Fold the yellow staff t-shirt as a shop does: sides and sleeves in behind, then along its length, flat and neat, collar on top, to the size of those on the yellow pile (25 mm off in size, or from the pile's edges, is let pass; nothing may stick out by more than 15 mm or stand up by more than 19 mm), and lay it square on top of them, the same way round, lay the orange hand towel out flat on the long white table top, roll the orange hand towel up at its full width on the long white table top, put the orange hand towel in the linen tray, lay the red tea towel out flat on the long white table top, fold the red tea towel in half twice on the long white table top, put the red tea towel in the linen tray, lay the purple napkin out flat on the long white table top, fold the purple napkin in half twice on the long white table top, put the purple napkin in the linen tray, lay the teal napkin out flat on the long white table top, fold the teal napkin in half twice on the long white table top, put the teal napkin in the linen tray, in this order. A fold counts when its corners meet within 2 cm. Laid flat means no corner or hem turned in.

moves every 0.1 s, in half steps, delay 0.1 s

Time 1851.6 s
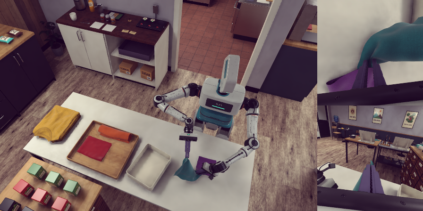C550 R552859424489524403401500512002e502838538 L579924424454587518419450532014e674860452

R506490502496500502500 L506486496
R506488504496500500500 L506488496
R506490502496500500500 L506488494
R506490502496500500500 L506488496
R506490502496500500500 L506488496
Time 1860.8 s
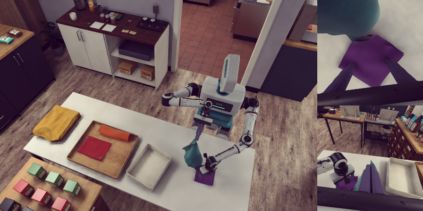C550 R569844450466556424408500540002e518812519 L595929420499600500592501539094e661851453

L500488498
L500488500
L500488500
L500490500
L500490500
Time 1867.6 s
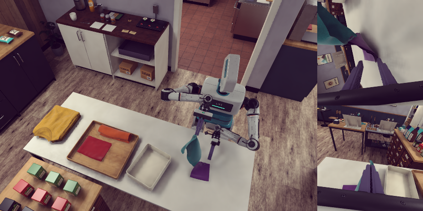C550 R568832454467547418407500537002e517805525 L605920451467547418516588544043e679869455

L482494498514490522500
L480492498514490522500
R500500500 L482496498512490522500
L480496498512490522503
L480494498514490522500
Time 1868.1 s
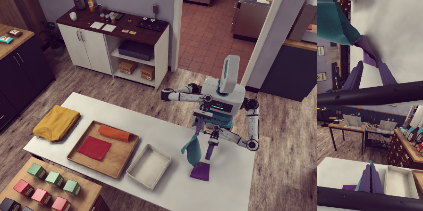C550 R568831454467547418407500537002e517805525 L600918450465550421494583555043e681873457

L480494498514488522500
L480494498512488522500
L480494498512490522503e498506504
L480494498512490522503
L480494498512490522503
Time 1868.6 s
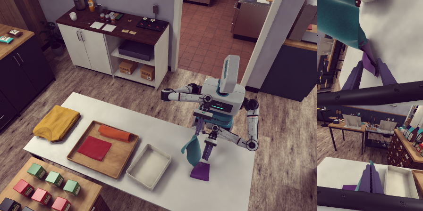C550 R568831454467547418407500537002e517805525 L594916450463553424471572564043e680876458

L480494500514490522503
L480492500512492520495
L488496500508496512500
L496498500502498504500
L500500500500500500506
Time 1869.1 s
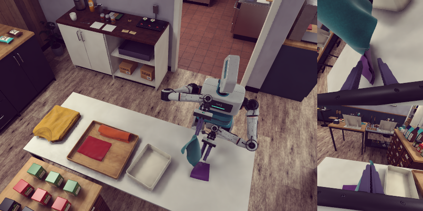C550 R568832454467547418407500537002e517805525 L589915450460555427456559568041e681878460

L500502500500500500500
hold
L500500500
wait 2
L498504494496504506503
L498508490494506512497
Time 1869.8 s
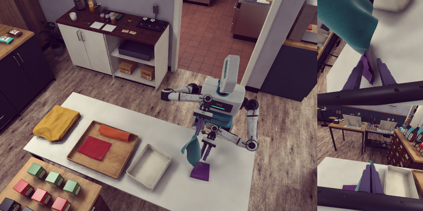C550 R568831454467547418407500537002e517805525 L589915449458553426456559568041e682878460

L500512488494508516500
L498510490494508516496
L500510490494508514500
L500510490494508514500
L500510490496508514500
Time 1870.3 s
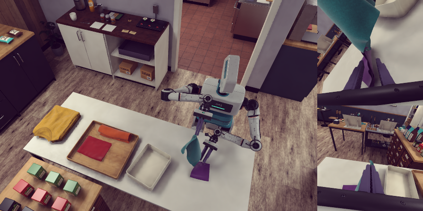C550 R568831454467547418407500537002e517805525 L589918446446543427452556568037e691879461

L500508490496508514500
L500506494496506508503
hold
hold
hold
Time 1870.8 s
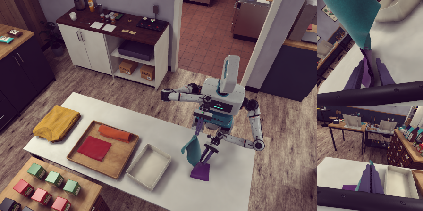C550 R568832454467547418407500537002e517805525 L589920445441537428452555568037e696880461

L500500500500500500503
L500500500500500500495
hold
hold
L496500496
L494502490e494494494
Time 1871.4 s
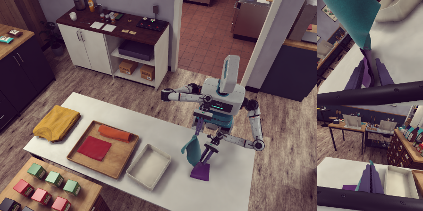C550 R568831454467547418407500537002e517805525 L589920445441537428452555568035e695880461

L494504488e494492494
L494504490
L494504490
L494504490
L496502494
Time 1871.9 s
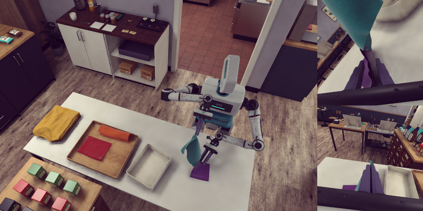C550 R568831454467547418407500537002e517805525 L587921442441537428452555568035e694879460

hold
hold
L500500500500500500491
hold
hold
hold
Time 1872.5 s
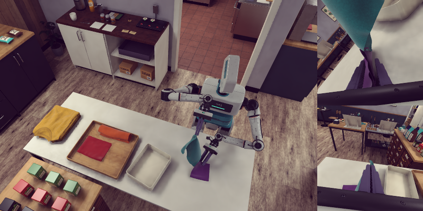C550 R568832454467547418407500537002e517805525 L586921442441537429452554569026e694879460

L500500500500500500491
hold
hold
hold
L500500500500500500492
hold
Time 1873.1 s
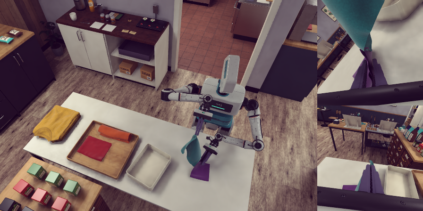C550 R568832454467547418407500537002e517805525 L586921442441537429452554569009e694879460

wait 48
L500500500500500500495
L500500500500500500495
L500500500500500500495
hold
hold
